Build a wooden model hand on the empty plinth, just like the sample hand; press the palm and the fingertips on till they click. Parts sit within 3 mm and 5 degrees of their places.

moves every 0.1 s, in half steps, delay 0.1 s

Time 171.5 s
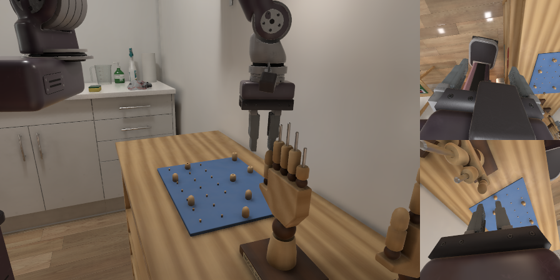C518 R527550386499600500400499499026e486435390 L383534468500600500600500508094e357423432

R484544598501498498504
R484544598
R484546598500498500500
R486546599
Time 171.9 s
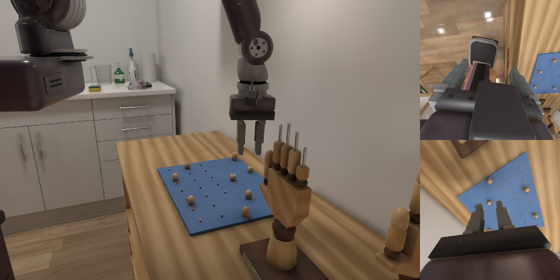C518 R524560408500600500400500498030e490441403 L383534468500600500600500508094e357422432

R484548598
R483550595503498499505
R484552593
R486554590
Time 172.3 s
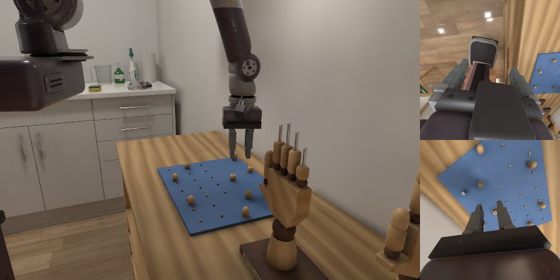C518 R521571429499600500400499497035e491450418 L383534468500600500600500508094e357422432

R488556583501498498497
R490552559
R494542534
R496522514
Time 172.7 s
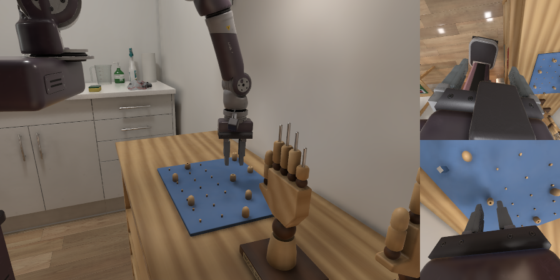C518 R519583445500600499400500496032e491462431 L383534468500600500600500508094e357422432

hold
hold
hold
hold
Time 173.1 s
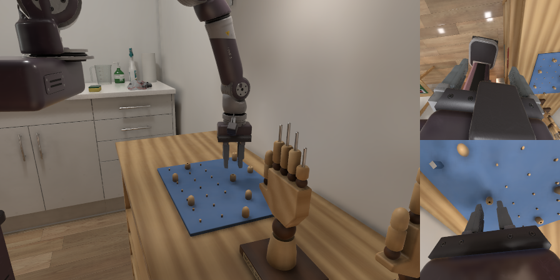C518 R519585446500600500400500496032e491465432 L383534468500600500600500508094e357422432

hold
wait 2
R499498497
R500498496
hold
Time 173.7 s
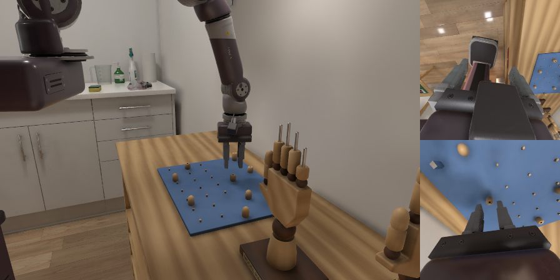C518 R519585446500600500400500496032e491465432 L383534468500600500600500508094e357423432

hold
hold
R497516501
R496532502
R497540501
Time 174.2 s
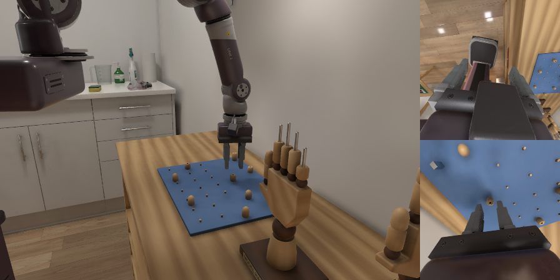C518 R519587446500600500400500496032e491466432 L383534468500600500600500508094e357423432

R498538499
R499520497
R499504497
hold
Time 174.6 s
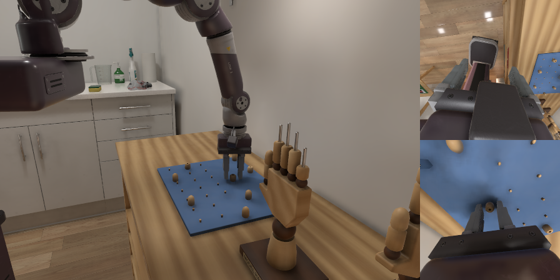C518 R519594446500600500400500496032e492474433 L383534468500600500600500508094e357423432

R497498498500500500468
hold
hold
hold
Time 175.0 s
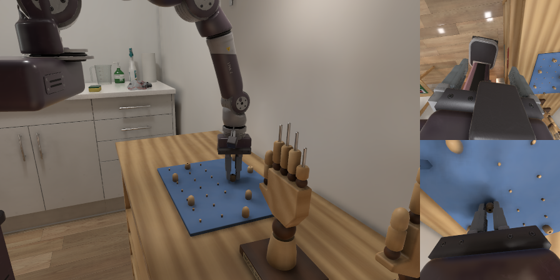C518 R519594446500600500400500496018e492474433 L383534468500600500600500508094e357423432

hold
hold
R498478499
R499456495
R502436478500498500500
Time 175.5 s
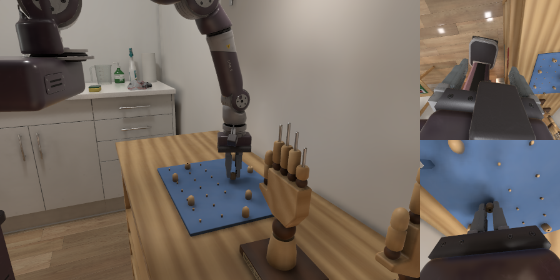C518 R519591446500600500400500496018e492472433 L383534468500600499600500508094e357423432

R504422458502496501500
R507420441501494503500
R509422431499492502500
R512424426499490502500
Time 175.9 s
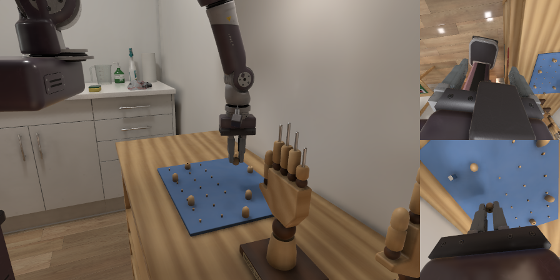C518 R520576436500600501400500492018e491457426 L383534468500600499600500508094e357423432

R511426423499490502500
R509432422497492501500
R513432419498492499500
R511432418500492500500
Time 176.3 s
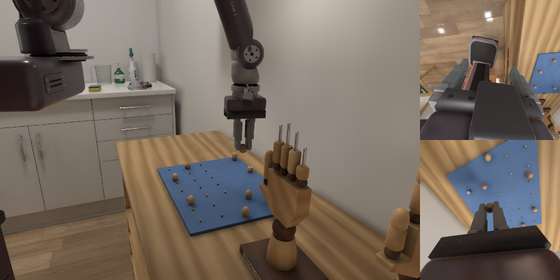C518 R523560420500600501401500485018e489444414 L383534468500600499600500508094e357423432

R511434418499492502500
R512436417499490502500
R512436417499490502500
R513438415498492499500
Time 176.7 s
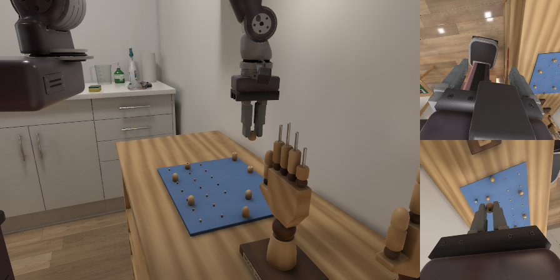C518 R526546402500600501402500478018e485434402 L383534468500600499600500508094e357423432

R512438414498492499500
R510442413499492502500
R512442409499492502500
R513450412499492502500
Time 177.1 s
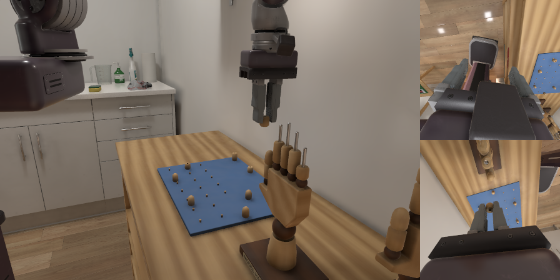C518 R528533384500600501404500473018e480427392 L383534468500600500600500508094e357423432

R513456415498492499500
R509476431
R505492452
R502500478
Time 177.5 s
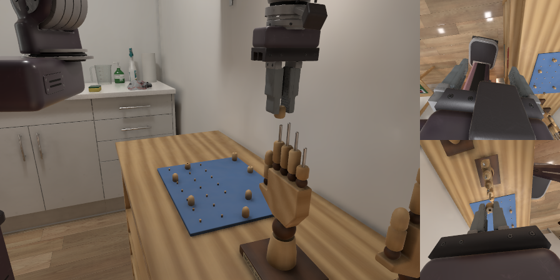C518 R531526367500600501405500469018e478426383 L383534468500600500600500508094e357423432

R500500493
hold
hold
hold
